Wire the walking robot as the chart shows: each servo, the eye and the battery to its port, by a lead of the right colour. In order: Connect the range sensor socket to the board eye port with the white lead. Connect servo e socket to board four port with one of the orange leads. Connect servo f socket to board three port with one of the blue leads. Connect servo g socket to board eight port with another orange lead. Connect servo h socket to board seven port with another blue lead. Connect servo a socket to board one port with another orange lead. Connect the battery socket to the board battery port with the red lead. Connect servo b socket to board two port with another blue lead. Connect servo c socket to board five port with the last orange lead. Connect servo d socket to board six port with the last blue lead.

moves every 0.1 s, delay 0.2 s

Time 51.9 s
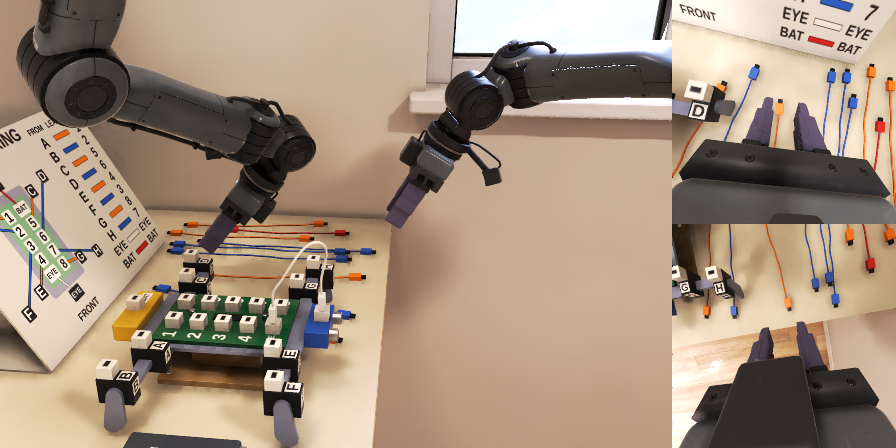C523 R520599490451587506512500599034e605529431 L445612495434575503507502600030e426531432

R500504501 L499502499501499513500
R500503501 L500501499501499513500
R499503501 L501501499501500511500
R499503501 L500501499501500510500
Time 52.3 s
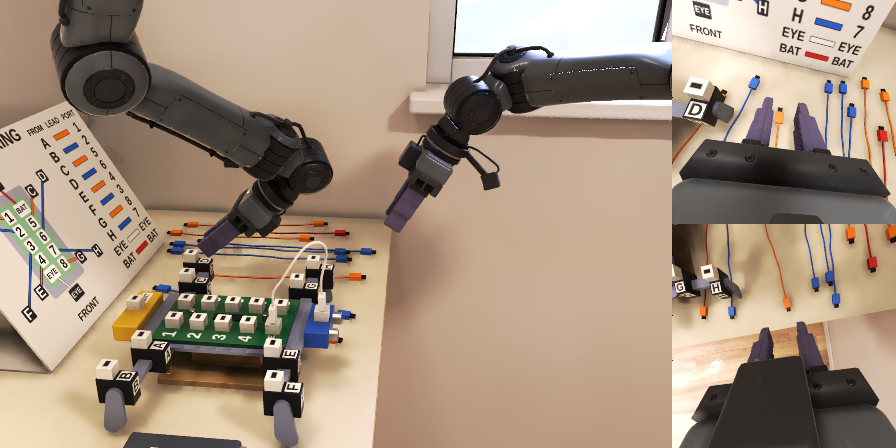C523 R520601491451587506512500599034e605529431 L444613495420560504506501600030e431530440

R500500500 L500500500500500500500
hold
hold
hold
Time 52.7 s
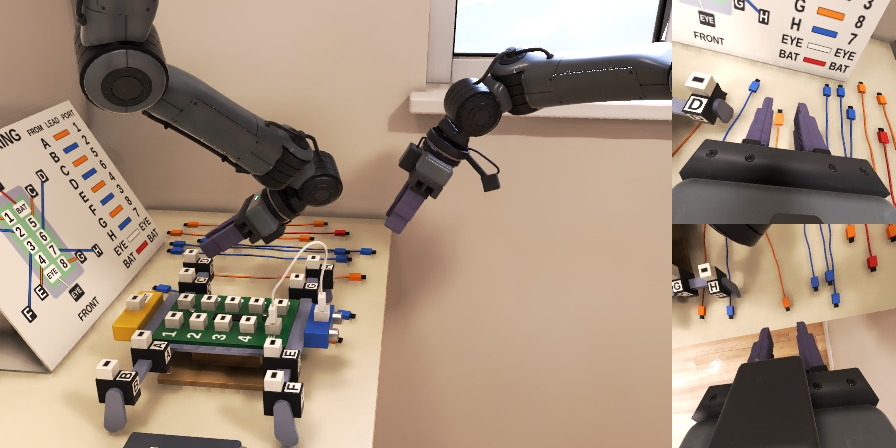C523 R520602491451587506512500599034e604529431 L445613495416555504506501600030e435530444

hold
L499500500
L498503500
L498506500500500501503
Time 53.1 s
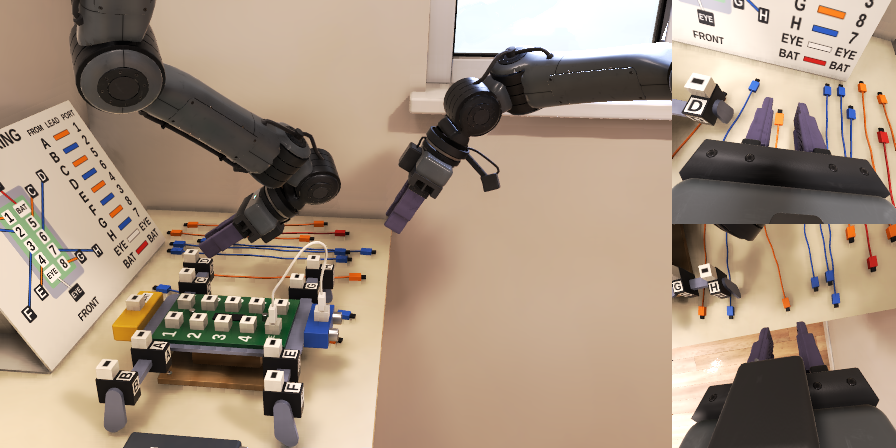C523 R520602491451587506512500599034e604529431 L445613495417555504506501600030e435530443

L498508500500499502500
R500500500 L497510501500499502497
L497512501500499502500
L497512500500499502500
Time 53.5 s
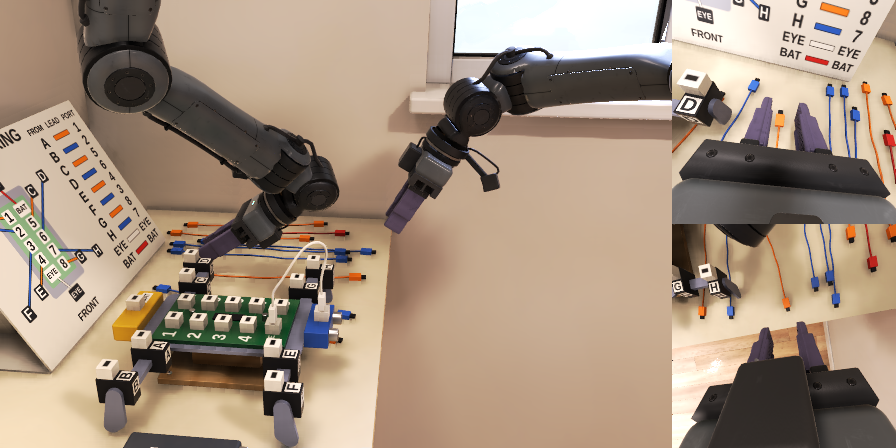C523 R520602491451587506512500599034e604529431 L443616495415553503505501600033e436530444

L499512499500499502500
L499511499500499503500
L500509500
L501507501501500502500
